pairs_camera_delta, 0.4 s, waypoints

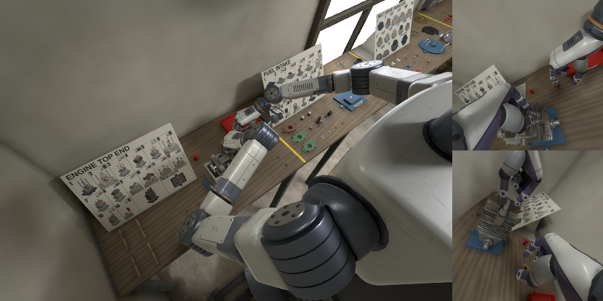R 66 -73 999, -19 65 74, -92 15 -36, 16, tips 23 25 125, 21 67 126, 7 44 74, -10 40 66, -21 39 60. L 38 0 868, 0 54 84, 79 51 -33, 0, tips 16 -36 124, 17 -56 125, 7 -45 63, -10 -42 57, -21 -41 51. Base. Camera 950, 0 -54 -84

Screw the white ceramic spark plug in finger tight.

R: position x=+0 y=+0 z=+0 grip=-1 thumb thumb_x=+0 thumb_y=+0 thumb_z=+0 index index_x=+0 index_y=+0 index_z=+0 middle middle_x=+0 middle_y=+0 middle_z=+0 ring ring_x=+0 ring_y=+0 ring_z=-1 little little_x=+0 little_y=+0 little_z=+0 | L: position x=+1 y=-2 z=+0 rotation rx=+0.1 ry=+26.1 rz=+39.9 grip=-1 thumb thumb_x=+0 thumb_y=-8 thumb_z=-2 index index_x=+1 index_y=+8 index_z=-3 middle middle_x=+0 middle_y=+0 middle_z=+0 ring ring_x=+0 ring_y=-1 ring_z=-1 little little_x=+0 little_y=+0 little_z=+0 | base forward=+0 left=+0 turn_left=+0.0
